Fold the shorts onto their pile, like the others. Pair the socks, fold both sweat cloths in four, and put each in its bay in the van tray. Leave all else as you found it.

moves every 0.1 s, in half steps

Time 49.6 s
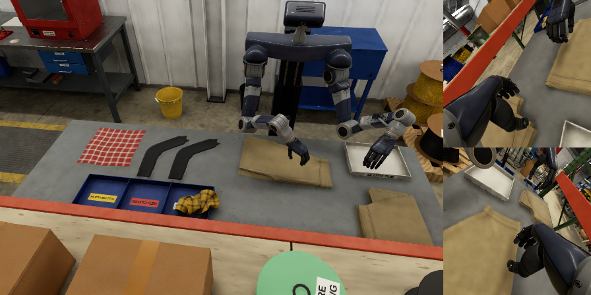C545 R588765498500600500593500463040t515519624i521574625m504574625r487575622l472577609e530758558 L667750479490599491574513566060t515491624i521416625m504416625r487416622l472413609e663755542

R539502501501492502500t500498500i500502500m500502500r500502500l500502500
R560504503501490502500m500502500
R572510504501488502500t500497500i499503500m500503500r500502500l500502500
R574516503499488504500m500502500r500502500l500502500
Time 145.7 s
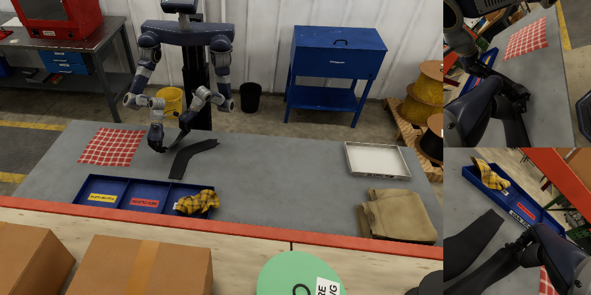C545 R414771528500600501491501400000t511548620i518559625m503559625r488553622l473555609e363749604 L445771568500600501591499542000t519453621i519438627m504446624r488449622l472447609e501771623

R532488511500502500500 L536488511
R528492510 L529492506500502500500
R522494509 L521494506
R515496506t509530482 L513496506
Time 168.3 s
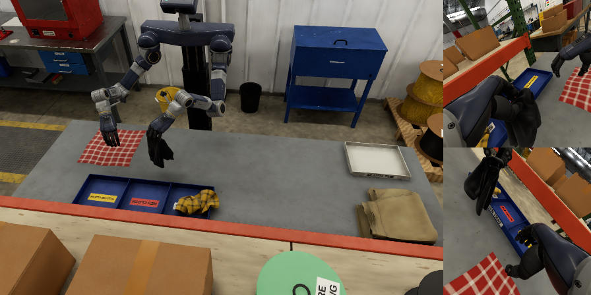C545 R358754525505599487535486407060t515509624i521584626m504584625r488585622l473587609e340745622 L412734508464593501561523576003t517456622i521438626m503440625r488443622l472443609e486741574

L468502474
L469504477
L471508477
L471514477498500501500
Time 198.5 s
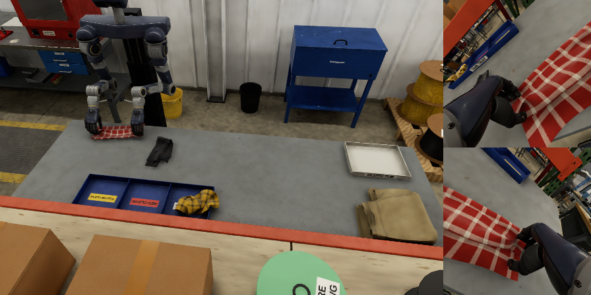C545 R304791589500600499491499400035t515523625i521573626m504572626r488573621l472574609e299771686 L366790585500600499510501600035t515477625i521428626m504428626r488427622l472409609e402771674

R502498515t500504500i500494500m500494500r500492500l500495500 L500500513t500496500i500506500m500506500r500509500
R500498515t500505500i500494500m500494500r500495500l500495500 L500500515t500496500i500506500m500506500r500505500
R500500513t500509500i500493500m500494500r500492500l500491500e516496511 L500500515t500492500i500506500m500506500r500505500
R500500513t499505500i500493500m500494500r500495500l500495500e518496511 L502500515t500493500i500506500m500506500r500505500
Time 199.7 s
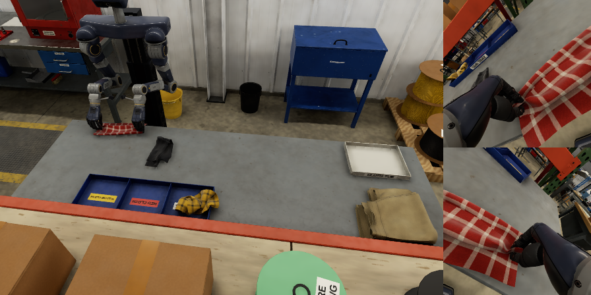C545 R305790594500600499491499400001t515537626i522553626m504552627r487552622l472552610e306769692 L366790590500600500510500600003t515466625i522447627m504448626r488448622l472409609e403770680

Rt502524491i498487495m500493496 Lt501486496i499510497m500504498r500506500l500502501
Rt504539480i497479490m501489493 Lt503469487i497517493m501507495
Rt506546473i497474487m501486493 Lt506455476i496524487m501511492l500503501
Lt506455475i494525487m501513493l500501500
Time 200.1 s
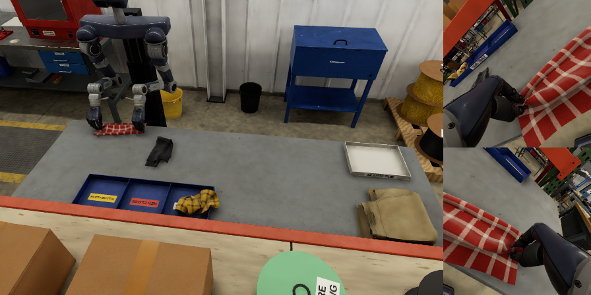C545 R305790594500600499491499400000t515539625i521552626m504551626r487547622l473549610e306769692 L366790590500600500510500600000t515465625i525450626m504449626r488453622l472411609e403770680

Li493523488
Li495525487m497512493
Rm498486492 Ll500502500
hold
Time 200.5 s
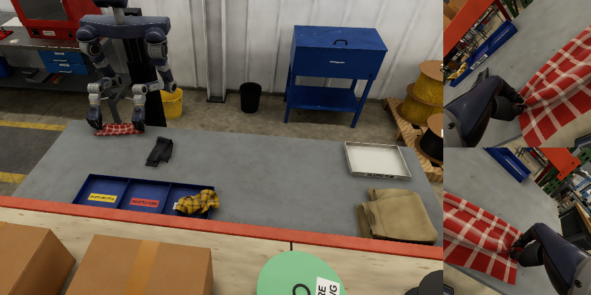C545 R305790594500600499491499400000t516539625i521552626m507552626r487547622l473549610e306769692 L366790590500600500510500600000t514462625i522448626m502451625r488453622l472413609e403770680

Li496527486
Ll500501500
Ll500501500
hold
Ll500501500
hold
Ll500501500
hold
Ll500501500
hold
Ll500501500
hold
Ll500501500
hold
hold
Ll500501500
hold
hold
Ll500501500
hold
hold
hold
Ll501501500
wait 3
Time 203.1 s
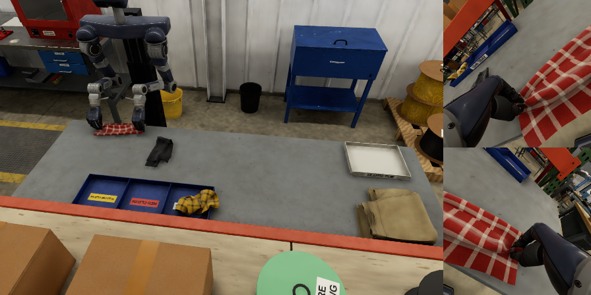C545 R305790594500600499491499400000t516539625i521552626m506551626r487547622l473549610e306769692 L366790590500600500510500600000t514462624i522448626m502451625r488454622l473421610e403770680

hold
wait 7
R500492500 L502490501498500499500
R501482498496500501500 L502480501494500500500
R501472496492500500500 L501468498491500502500
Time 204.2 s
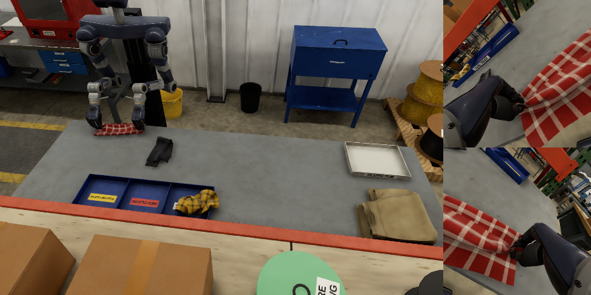C545 R305788594500600497491497400000t516539625i521552626m506551626r487547622l473549610e305770692 L366788590500600497510503599000t514462624i522448626m502451625r488454622l473421610e404770680

R499464496490500499500 L499460496489500501500
R498460491489502501500 L498460491489500501500
R500462487491502502500 L500462487489500501500
R499464483491500502500 L499464483490500499500
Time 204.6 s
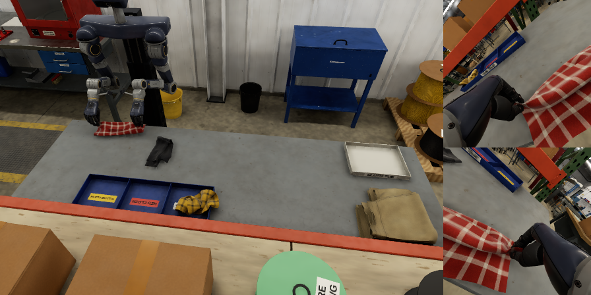C545 R305780591499599489490489401000t516539625i521552626m505551626r487547622l473549610e303771689 L366779587499599489509511599000t514462624i522448626m502451625r488454622l473421610e403771677

R499464481489500501500 L498464479492500500500
R498464479489500501500 L497464476491502502500
R497464476491500502500 L497466474491502502500
R497466474492500500500 L498468472491500502500
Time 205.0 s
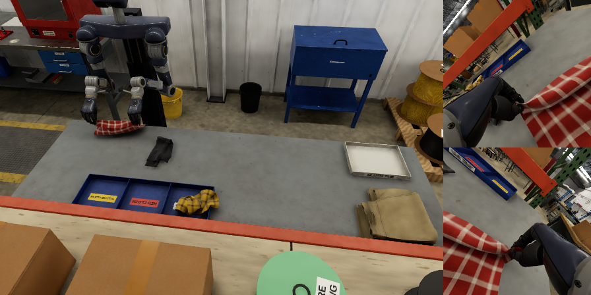C545 R304772585498598482490482402000t516539625i521552626m505551626r487547622l473549610e296772682 L365771581498598482510518598000t514462624i522448626m502451625r488454622l473421610e402772670

R496470472492500500500 L498470470491500502500
R494476469491502502500 L498474470492500500500
R496480470492502500500 L498480470492500500500
R496484470494500500500 L498484470493500502500
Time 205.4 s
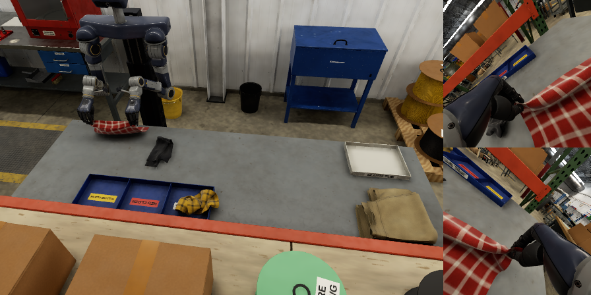C545 R303767578498597477490477403000t516539625i521552626m505551626r487547622l473549610e289772674 L365766573498597476510524597000t514462624i522448626m502451625r488453622l473421610e401772663

R494486469493500502500 L498486472493500502500
R497486468492500500500 L496486470494500500500
R499486468494500500500 L497486468494500500500
R497486466494500500500 L497488466494500500500
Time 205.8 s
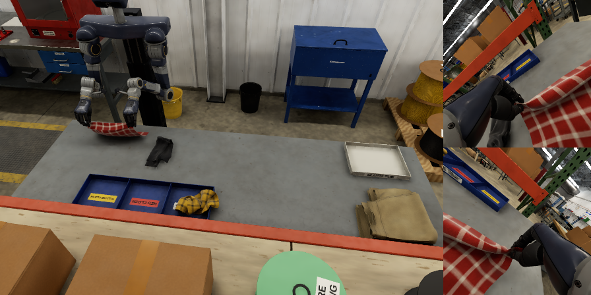C545 R302764570497596472490472405000t516539625i521552626m505551626r487547622l473549610e284771666 L364763566497596472510528595000t514462624i522448626m502451625r488454622l473421610e400772656

R496488463494500500500 L497488466494500500500
R496490463494500500500e475488470 L498490464494500500500
R498492464493500502500 L497490462494500500500
R497492462494500500500 L497492462494500500500
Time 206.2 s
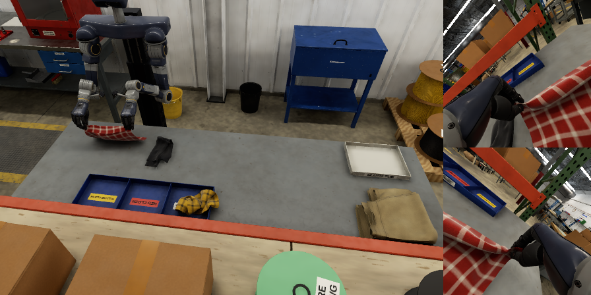C545 R301762561497595468490468406000t516539625i521552626m505551626r487547622l473549610e279769659 L363761557497595468510532594000t514462624i522448626m502451625r488453622l473421610e399771650

R495492461494500500500 L497492462493500502500
R495492459496500501500 L495492459
R497494460496500501500 L495492459496500501500
R497496462496500501500 L496496463496500501500
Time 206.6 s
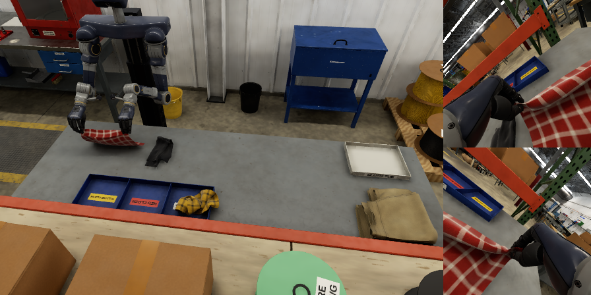C545 R300761551496594465490465407000t516539625i521552626m505551626r487547622l473549610e275766652 L362760547496594465510535593000t514462624i522448626m502451625r488453622l473421610e398770643

R497498468496500501500 L496498470496500501500
R498496477 L497496476
R501496484498500499500 L498498485498500499500
R500498492 L500498494
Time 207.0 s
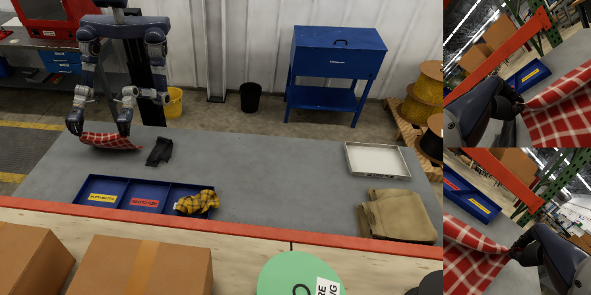C545 R300760545496593464490464407000t516540625i521552626m505551626r487547622l473549610e274764648 L361760542496593464510536593000t514462624i522448626m502451625r488453622l473421610e397768640

hold
hold
hold
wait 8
R501504496500498500500 L500506500500498500500
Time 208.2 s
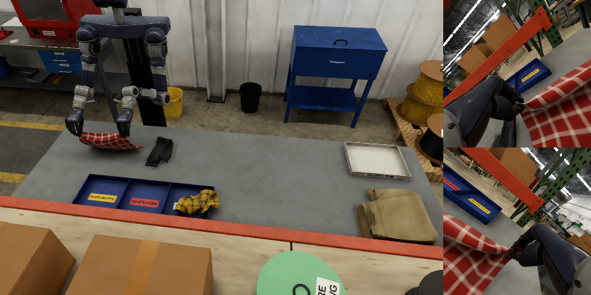C545 R300761545496593464490463407000t516540625i521552626m505551626r487547622l473549610e274764648 L361760542496593464510536593000t514462624i522448626m502451625r488453622l473421610e397768640

R499510489502496501500 L499514496502498501500
R499518483504496499500 L498522493504496499500
R498524479506496500500 L496526491504494499500
R499526481504494499500 L496530491504494499500
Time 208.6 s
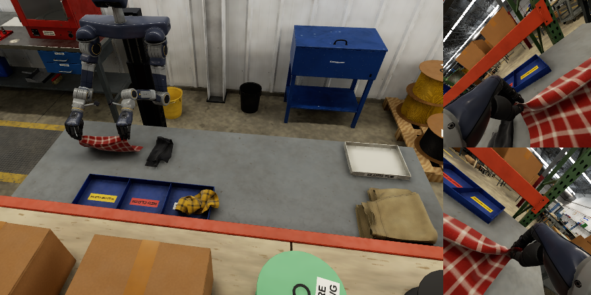C545 R300764542497594466493466406000t516539625i521552626m505551626r487547622l473549610e273763646 L361764541498594466507534594000t514462624i522448626m502451625r488453622l473421610e397768639

R501526484502494499500 L498530491504496501500
R498528485502496501500 L500530492504496501500
R498530485502496501500 L500530494502496501500
R500532485500496500500e493496496 L498530493500496500500
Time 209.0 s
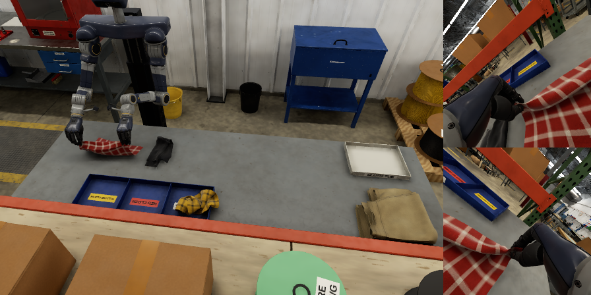C545 R299771538499595469496469405000t516539625i521552626m505551626r487547622l473549610e273762645 L361771538498595469504531595000t514462624i522448626m502451625r488453622l473421610e396768639

R500532487 L498532493
R497532489500498500500 L500532494500498500500
R501532490500496500500 L500532494500496500500
R501530490 L500532494
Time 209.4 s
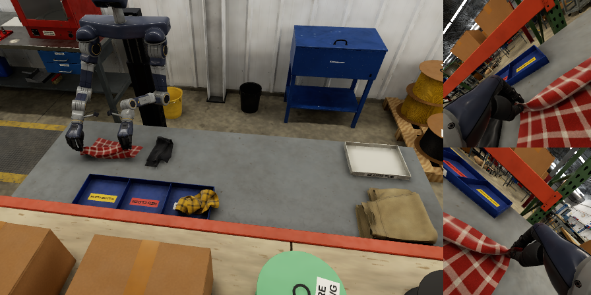C545 R299778535499595469498469405000t516539625i521552626m505551626r487547622l473549610e272762645 L360778536499595469502531595000t514462624i522448626m502451625r488453622l473421610e396769641

R501530490500498500500 L500530494498498499500
R500528492 L501528496
R500524494 L501524498
R501518498 L501518498
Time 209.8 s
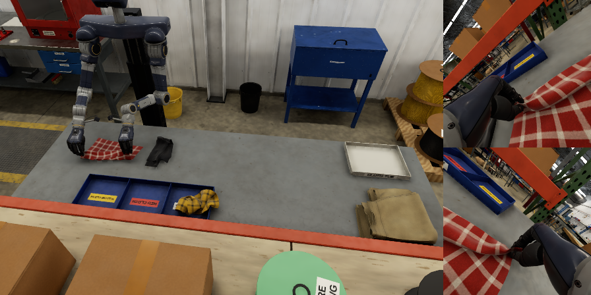C545 R299786532500595469500469405000t516539625i521552626m505551626r487547622l473549610e273763645 L360786535500595469501531595000t514462624i522448626m502451625r488453622l473421610e396769642

R499512502 L501514498
hold
R499500502
hold
hold
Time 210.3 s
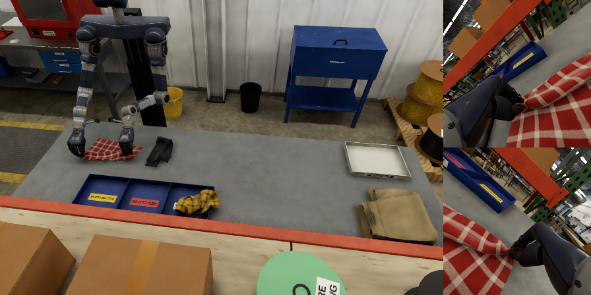C545 R299787532500595469500469405000t516539625i521552626m505551626r487547622l473549610e273763645 L360788534500595469501531595000t514462624i522448626m502451625r488453622l473421610e396769642

R501496504504502499500t506543475 L501496504506500500500t507459476m503511494r500499500
R500490506511504499500t504535483i498480491m499491495r500502500l499502500 L500490506513502500500t505467484i497520491m503508496r500497500l499506500
R501484504513504500500t501510495i499500499m499504499r500507499l498510500 L501486504513504500500t502491496i498502498m501494499r499489501l499509500
R503482503510504501500t500502499i500501499m499503499r500508500l501504499 L502482501513506500500t500499500i499497499m499494500r500492500l501517500
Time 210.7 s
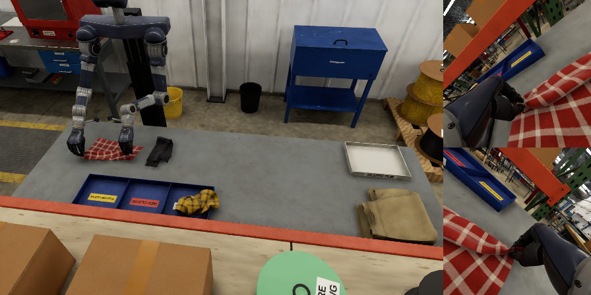C545 R299786533500597475497475403000t515540625i521554627m504551625r488549621l472552609e273761642 L360786535500597475502525597000t515461624i521446627m505449625r487450622l472426610e396768639

R502478501508504500500t500491500i500512500m500512500r500511500l500514500 L502478501511504499500t500510500i500488499m499486500r500483501l501507500
R500478500509502498500t500495500i500504498m500505500r500505501l501504500 L502474501508502500500t500506501i500495499m499494501r500496499l500509499
R500476500508502500500t500487499i500511498m500511500r500509500l500508500 L500474500508502500500t500512500i499488499m499489500r500491499l500496499
R501474502506502500500t500496500i500502499m500502500r500504500 L500472500506504500500t500504500i500497500m500497500r500498499l500498500
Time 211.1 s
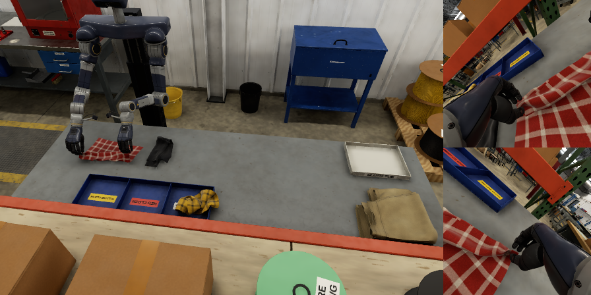C545 R299781533499598482495482402013t515533624i521561625m504561625r487559622l473561609e272758638 L360781535499599483505517598016t515469625i521437625m504437626r487438622l472437609e395766634

R501470502504502499500t500490500i500509501m500509500r500512500l500509500 L500472500504502499500t500510500i500491500m500490500r500490500l500489500
R501470502504500499500t500496500i500504501m500505500r500507500 L501472502504502499500t500503500i500498500m500497500r500496500l500496500
R502472501504500501500t500488500i500511500m500512500r500511500l500513500 L499472502t500510500i500490500m500490500r500489500l500489500
R500476500t500483500i500517500m500517500r500513500l500518500 L501476502502500501500t501516500i500484500m500485500r500484500l500484500
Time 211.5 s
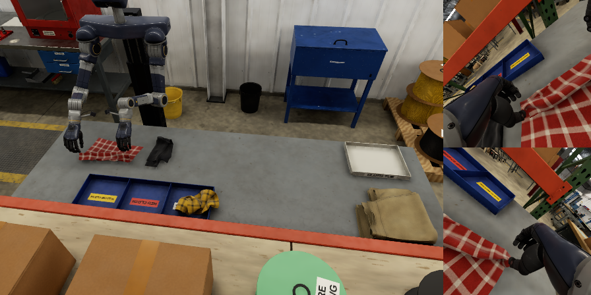C545 R299775533499599485494485401031t515524624i521570625m504570625r487570622l473571609e271756634 L360775535499599486507514599032t514476625i521430625m504429625r487430622l472427609e395764630

R499480502t500480500i500519500m500519500r500519500l500520499 L499480502t501519500i500481500m500482500r500484501l500481499
R499486502r500515500 L499486502t500514500m500487500r500487500
R499492502i500506500
Rm500502500 L501496502r500496499
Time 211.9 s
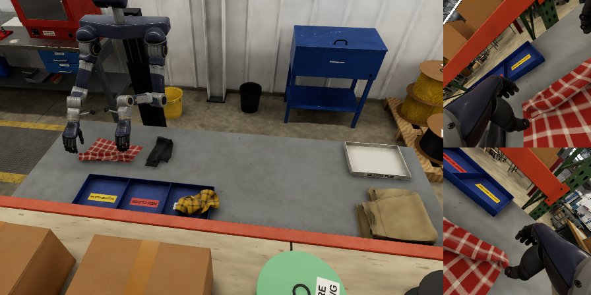C545 R299772533499599485494485401068t515505624i521588625m504588625r487589622l472591608e271755633 L360773535499599486506514599069t515495625i521411625m504411626r487412622l472408608e394764629

Rr500501500
hold
R503498505500502500500t500503500i500497500m500497500r500497500l500497501 L501500502t500497500i500503500m500503500r500503500l500503501
R509500519502506499500t500507500i500498500m500499500 L508502509502504501500t501493500i500504500m500502499
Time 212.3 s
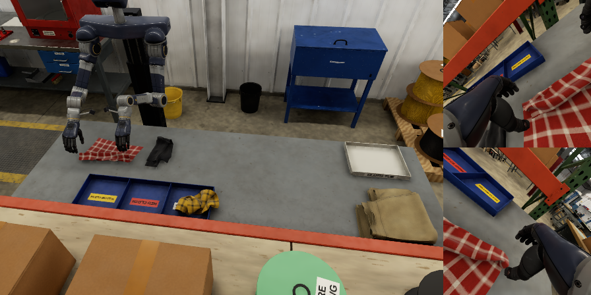C545 R299772533499599485494485401069t515505624i521589626m504588625r487589622l473591609e271755633 L360772535499599486506514599069t515495625i521411625m504411626r487411621l472409609e394764629

R518502539504508499500t500504500i500498500m500497500l500496501e503508511 L514504517504508499500t500498500m500503500r500503500l500504501
R526510555506512500500t500505500i500496500m500495500r500495500l500496500e506516521 L520510523504512499500t500496500i500505500m500505500r500505500l500505500
R529518565507516498500t500505500r500495500l500496500 L524518524506514500500t500497500i500505500r500505500
R530524567509514498500i500496500m500495500r500495500l500497500 L522524525506514500500i500505500m500505500r500505500l500504500
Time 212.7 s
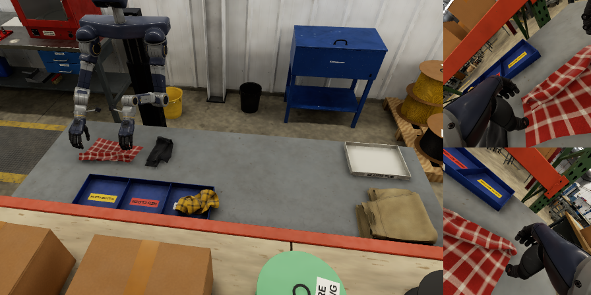C545 R304775544499599490484490402058t515511624i521584626m504583625r487583622l473585609e273759638 L364775539499600491515510598058t515490625i521417625m504417625r487416621l472415609e397765632

R528528562508512500500t500505500i500495500m500495500r500495500l500496500 L520528525506514500500t500497500i500505500m500505500r500505500l500504500
R526534560509512498500t500504500i500495500m500495500r500495500l500496500 L517534522507514498500t500496500i500504500m500505500r500505500l500505500
R524538555509512498500i500495500m500496500r500497500 L515536519507512498500i500503500
R520538547509510498500t500507500l500498500 L513538520509508498500t500496500
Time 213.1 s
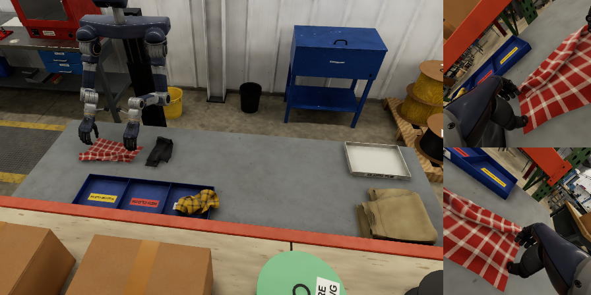C545 R310782557499600496475496403047t515516624i521579626m504578625r487578622l473580610e278764646 L368783544499600496525504597049t515486625i521422625m504422625r487422621l472421609e399768637

R515536540507506498500t500501500 L511536518506506500500t500495500i500503500m500502500
R511530528504504499500t500499500 L507530512504504499500t500498500i500501500m500501500
R505522518 L504522507502502499500
R502512509502502501500 L501512504i500499500m500499500
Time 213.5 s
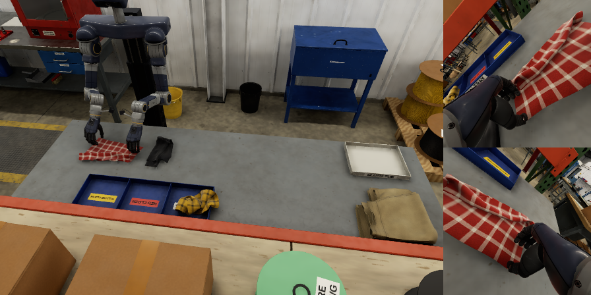C545 R312789564500600499472499404045t515517624i521577626m504577625r487578622l473579610e280767652 L370790547500600500528500596044t515483625i521424625m504424625r487422621l472421609e399769640

hold
hold
hold
R499500502
